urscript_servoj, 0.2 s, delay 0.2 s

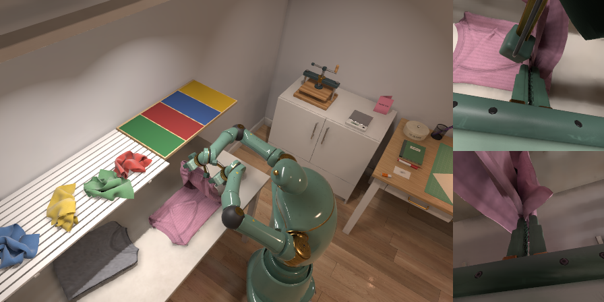R joints 114 39 -85 104 100 -123 -44, 627 -236 1032, 59 -32 -74, 54 84 7, 5. L joints 132 -3 -96 99 103 -82 97, 484 -146 1032, 54 -28 -79, -54 -84 -7, 4. Torso joints 214. Base. Camera 460 911 2302, -2 -71 -70, -100 -4 8
servoj([1.9860, 0.6883, -1.4890, 1.8204, 1.7505, -2.1526, -0.7641]) # right
rq_move(244) # right
servoj([2.3082, -0.0438, -1.6719, 1.7238, 1.7975, -1.4356, 1.6927]) # left
rq_move(247) # left
set_torso([0.214])
set_base([0.000, 0.000, 0.0000])

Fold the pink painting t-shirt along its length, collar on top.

servoj([1.9944, 0.7704, -1.4930, 1.8993, 1.7643, -2.1679, -0.7563]) # right
rq_move(247) # right
servoj([2.3255, -0.1165, -1.6634, 1.6837, 1.8144, -1.4441, 1.7259]) # left
set_base([0.012, 0.019, 0.0078])
